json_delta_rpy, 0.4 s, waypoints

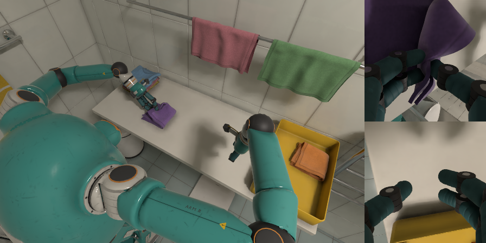R 409 -383 988, 17 19 -97, 98 2 18, 28, tips 0 -23 146, 12 22 147, -12 22 147. L 434 44 921, 5 -73 -68, 7 -68 73, 1, tips 0 10 145, 12 -8 145, -12 -8 145. Base. Camera -9 -459 1667, 48 37 -79, 58 -81 -2

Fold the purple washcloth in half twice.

{"right": {"position": {"x": 0.1, "y": -0.2, "z": -0.2}, "thumb": {"thumb_x": 0.0, "thumb_y": -0.1, "thumb_z": 0.0}, "index": {"index_x": 0.0, "index_y": 0.1, "index_z": -0.1}, "middle": {"middle_x": 0.0, "middle_y": -0.3, "middle_z": -0.1}}, "left": {"position": {"x": -0.9, "y": 7.6, "z": -13.3}, "rotation": {"roll": 1.0, "pitch": -0.1, "yaw": 0.0}, "thumb": {"thumb_x": 0.0, "thumb_y": -13.2, "thumb_z": -6.4}, "index": {"index_x": 0.0, "index_y": 7.8, "index_z": -3.2}, "middle": {"middle_x": 0.0, "middle_y": 7.9, "middle_z": -3.0}}, "base": {"forward": 0.0, "left": -0.1, "turn_left": 0.0}}
